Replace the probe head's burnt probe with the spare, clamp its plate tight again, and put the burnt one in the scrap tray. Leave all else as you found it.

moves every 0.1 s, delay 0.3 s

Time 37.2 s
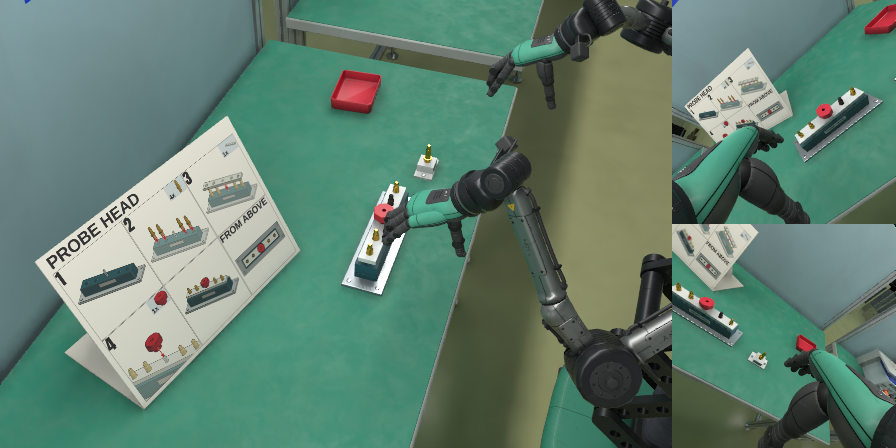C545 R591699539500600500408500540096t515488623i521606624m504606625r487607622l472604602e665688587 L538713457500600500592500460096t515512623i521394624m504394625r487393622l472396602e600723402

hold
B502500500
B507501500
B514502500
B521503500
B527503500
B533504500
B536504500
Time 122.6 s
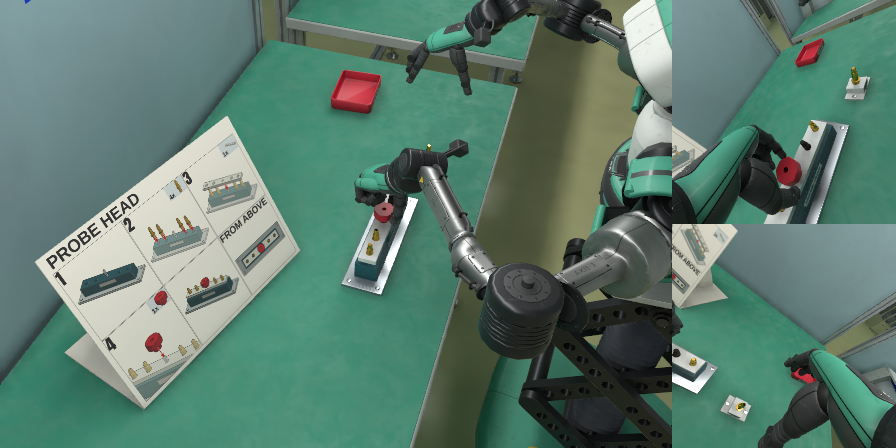C545 R552699551500600500408500540096t515488623i521606624m504606625r487607622l472604602e627688598 L523731495500600501549501413028t515483625i515424625m506456574r490460566l478460559e559676391

L500500500500531501500
L500499501500532501500
L500500500500533500500
L501500500500532500500
L501500500500522500500
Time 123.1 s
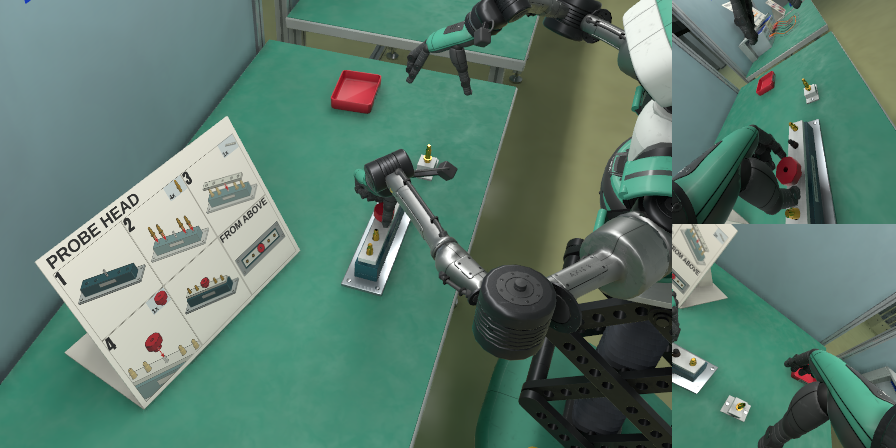C545 R552699551500600500408500540096t515488623i521606624m504606625r487607622l472604602e627688598 L523732494501600502503502400028t515483625i515424625m506456574r490460566l478460559e557679393

hold
L500499499500502500500
hold
hold
L500500500
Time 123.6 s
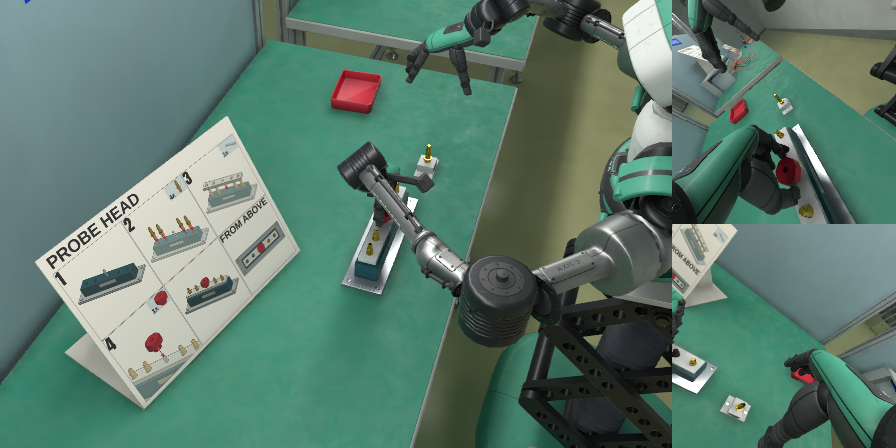C545 R552699551500600500408500540096t515488623i521606624m504606625r487607622l472604602e627688598 L524731495501600501467502406028t515483625i515424625m506456574r490460566l478460559e553681400

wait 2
Lt500494500i500506500
hold
Lt500495500i500506500
Lt500499500i501500500
Lt500496499i501506499
Lt500491498i501510498m500500497r500500497l501500498
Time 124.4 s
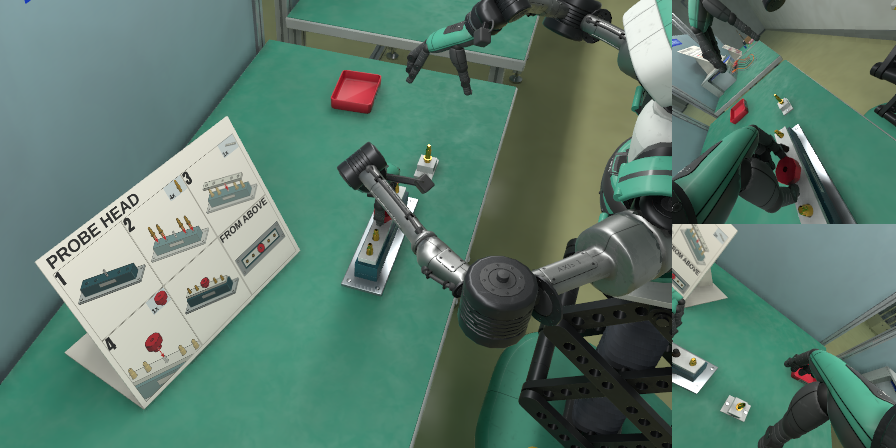C545 R552699551500600500408500540096t515488623i521606624m504606625r487607622l472604602e627688598 L524731494501600501467502406022t515478625i514427626m506456574r490460566l478460559e554681400

Lt501488497i501514497
Lt501489498m500500497r500500497l501500497
Lm500500497r500500497
Lm500500497l501500498
Lm500500497r500500497l500500498
hold
Lm500500497r500499497l500500498
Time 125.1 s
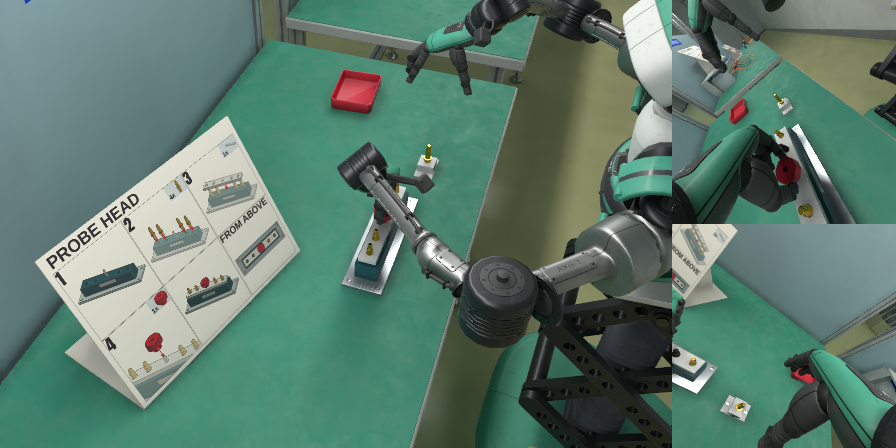C545 R552699551500600500408500540096t515488623i521606624m504606625r487607622l472604602e627688598 L524731494501600501467502406020t515477624i515428625m507456570r490460562l479460556e554681400

hold
Lm500500497r500499498l501499498
hold
hold
L500500500500493500500m500499499r500499499l500499499
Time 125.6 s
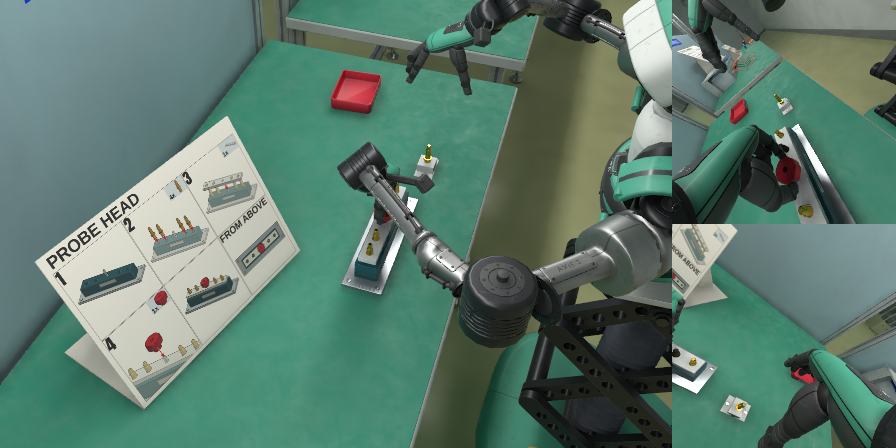C545 R552699551500600500408500540096t515488623i521606624m504606625r487607622l472604602e627688598 L524731494501600501467502406020t515477624i515428625m507456565r490459558l479460553e554681400

L500500500500478500500
L500500499500466500500
L500499499500462500500r499499499
L501499500500465500500
L501500500500469500500
L500499500500471500500
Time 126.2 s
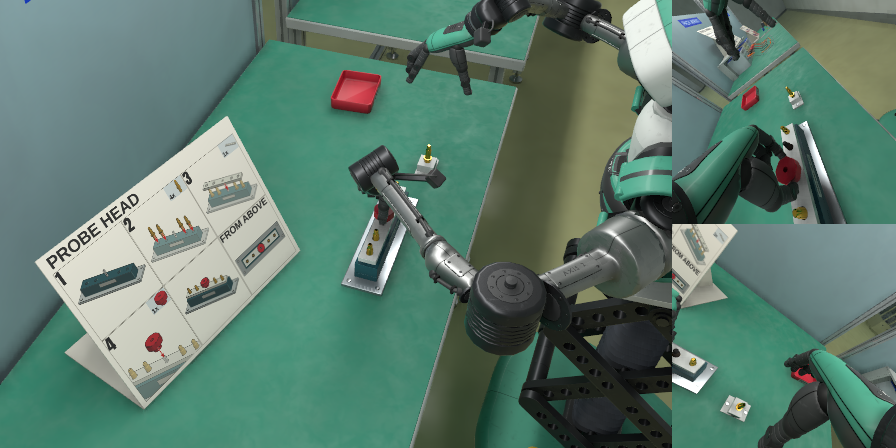C545 R552699551500600500408500540096t515488623i521606624m504606625r487607622l472604602e627688598 L524731495501600501492501400021t515477624i515428625m507455563r490458557l479459551e556681395

L500500499500472499500
L500500500500469499500
L500500500500465500500
L500499500500461500500
L500499500500461500500
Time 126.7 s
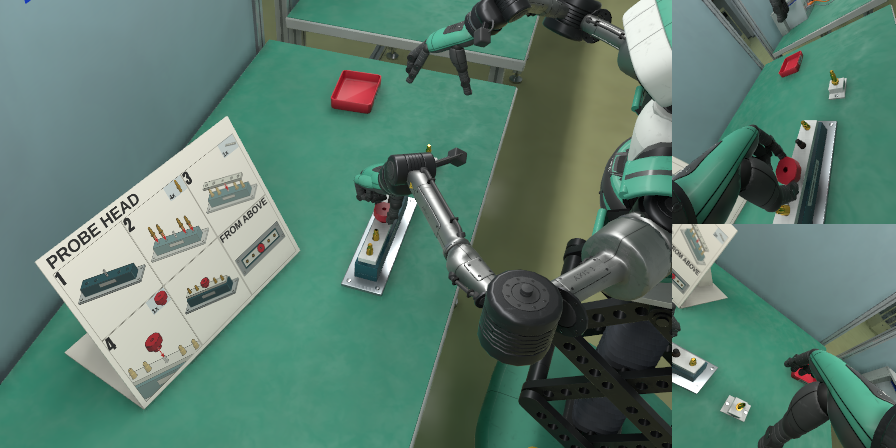C545 R552699551500600500408500540096t515488623i521606624m504606625r487607622l472604602e627688598 L524731495500600502544501410021t515477624i515428625m507455563r489457556l478458551e559679391

L500500500500462500500
L500499501500464500500
L500499501500464500500
L500499500500464500500
L500500500500463500500
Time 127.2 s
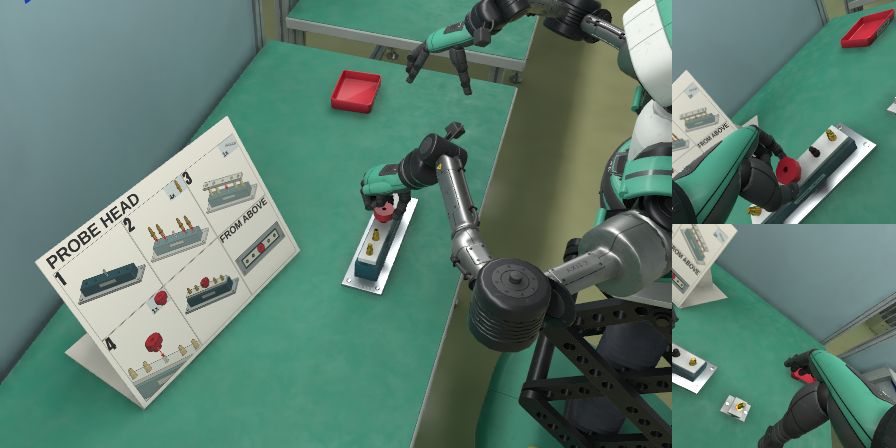C545 R552699551500600500408500540096t515488623i521606624m504606625r487607622l472604602e627688598 L524731495500600502589501454021t515477624i515429625m507455563r489457556l478458551e555678397

L500500500500462499500
L500499500500463499500
L500499501500467499500
L501500501500471500500
L501500500499473500500
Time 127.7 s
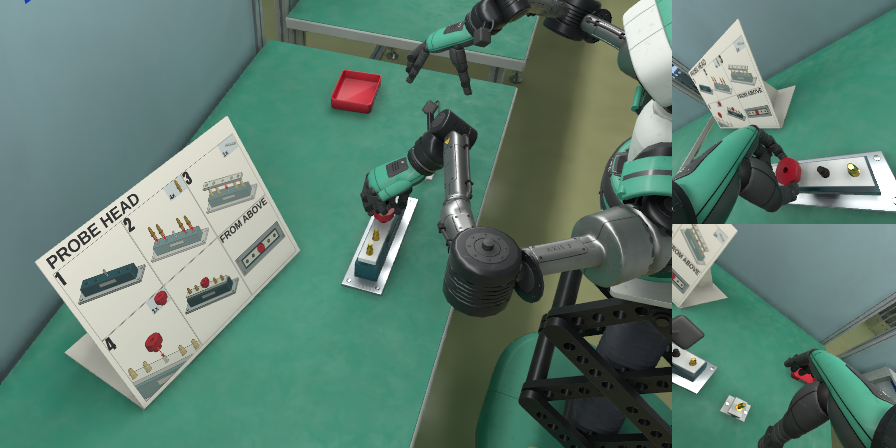C545 R552699551500600500408500540096t515488623i521606624m504606625r487607622l472604602e627688598 L524731495499600503599501515021t515478624i515429625m507455563r489457556l478458551e549678412

L501500500499474499500
L500500501500473499500
L500499500500471500500
L500499500500470500500t502487497
L500499500500469499500
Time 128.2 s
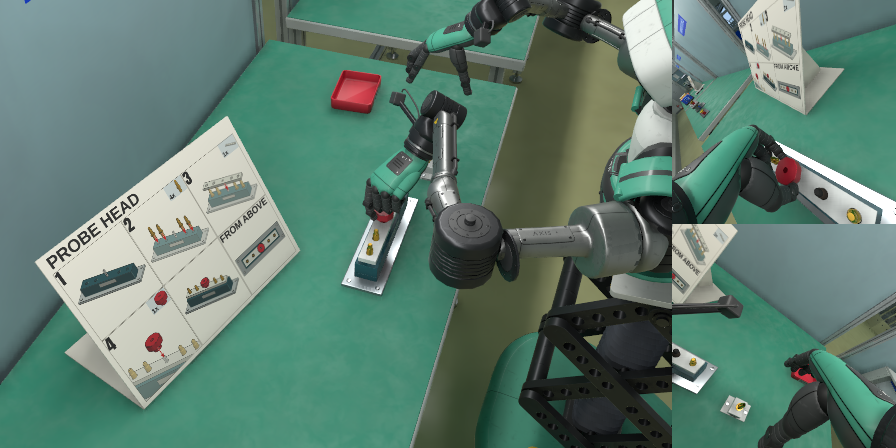C545 R552699551500600500408500540096t515488623i521606624m504606625r487607622l472604602e627688598 L524731495499600502575500566021t514478624i515429625m507455563r489457556l478458551e546681427

L500499500500472499500
L500499500500483500500
hold
hold
L500499500500500500500
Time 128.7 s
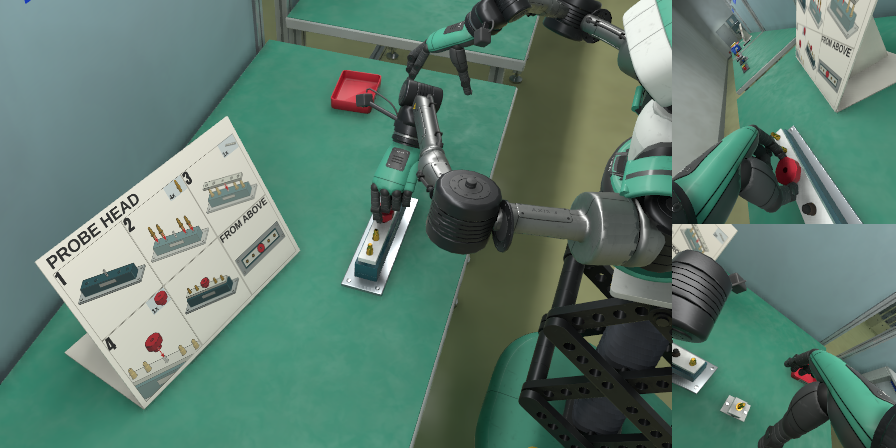C545 R552699551500600500408500540096t515488623i521606624m504606625r487607622l472604602e627688598 L524731495499600501538500592021t514478624i515429625m507455563r489457556l478458551e546673436

hold
hold
L500498500e501494500
Le501493501
Lt503488498
L501500500
